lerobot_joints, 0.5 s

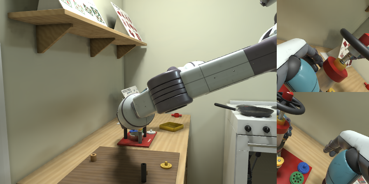R joints 82 65 -75 107 49 -46 41, 756 -314 195, 17 4 -98, 96 22 17, 119, tips 21 -14 152, 30 130 154, 6 130 154. L joints 87 28 -99 75 5 17 143, 783 -127 147, -27 -90 -34, -96 29 -1, 69, tips 22 -13 153, 30 -102 155, 6 -103 155. Torso joints 520. Base. Camera 281 1089 457, 37 -92 -12, -93 -37 -1
{"right_j1.pos": 82.0, "right_j2.pos": 64.9, "right_j3.pos": -75.3, "right_j4.pos": 106.7, "right_j5.pos": 48.6, "right_j6.pos": -45.6, "right_j7.pos": 41.3, "right_grip.pos": 100, "right_thumb_x.pos": 21.3, "right_thumb_y.pos": -13.6, "right_thumb_z.pos": 151.9, "right_index_x.pos": 29.9, "right_index_y.pos": 129.7, "right_index_z.pos": 153.6, "right_middle_x.pos": 5.8, "right_middle_y.pos": 130.2, "right_middle_z.pos": 154.5, "left_j1.pos": 86.9, "left_j2.pos": 28.3, "left_j3.pos": -98.6, "left_j4.pos": 75.4, "left_j5.pos": 5.1, "left_j6.pos": 17.1, "left_j7.pos": 143.4, "left_grip.pos": 58, "left_thumb_x.pos": 21.7, "left_thumb_y.pos": -13.5, "left_thumb_z.pos": 152.9, "left_index_x.pos": 30.3, "left_index_y.pos": -102.4, "left_index_z.pos": 154.7, "left_middle_x.pos": 5.8, "left_middle_y.pos": -102.6, "left_middle_z.pos": 154.5, "t1.pos": 519.5, "forward.pos": 0.0, "left.pos": 0.0, "turn_left.pos": 0.0}

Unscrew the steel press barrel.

{"right_j1.pos": 82.1, "right_j2.pos": 64.9, "right_j3.pos": -75.2, "right_j4.pos": 106.8, "right_j5.pos": 48.6, "right_j6.pos": -45.6, "right_j7.pos": 41.3, "right_grip.pos": 100, "right_thumb_x.pos": 21.3, "right_thumb_y.pos": -13.4, "right_thumb_z.pos": 152.0, "right_index_x.pos": 30.0, "right_index_y.pos": 129.5, "right_index_z.pos": 153.6, "right_middle_x.pos": 5.7, "right_middle_y.pos": 130.1, "right_middle_z.pos": 154.5, "left_j1.pos": 90.8, "left_j2.pos": 21.1, "left_j3.pos": -104.0, "left_j4.pos": 59.1, "left_j5.pos": 0.4, "left_j6.pos": 41.7, "left_j7.pos": 148.0, "left_grip.pos": 58, "left_thumb_x.pos": 21.8, "left_thumb_y.pos": -13.3, "left_thumb_z.pos": 152.9, "left_index_x.pos": 30.3, "left_index_y.pos": -102.5, "left_index_z.pos": 154.8, "left_middle_x.pos": 5.9, "left_middle_y.pos": -102.7, "left_middle_z.pos": 154.6, "t1.pos": 519.2, "forward.pos": -0.1, "left.pos": -0.1, "turn_left.pos": 0.0}
